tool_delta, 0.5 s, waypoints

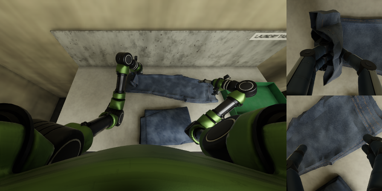R 487 625 385, 0 93 38, 76 25 -60, 115, tips 0 -67 146, 12 65 147, -12 65 147. L -61 611 509, -10 93 36, 99 12 -4, 0, tips 0 13 144, 12 -3 146, -12 -4 147. Base. Head 0 63. Camera 775, 0 89 45, 100 0 0

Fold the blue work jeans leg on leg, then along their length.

R500500500500500500499t500501500i500500500m500499500 L489584518520490506500t500487494i500512494m500512494 B500500500
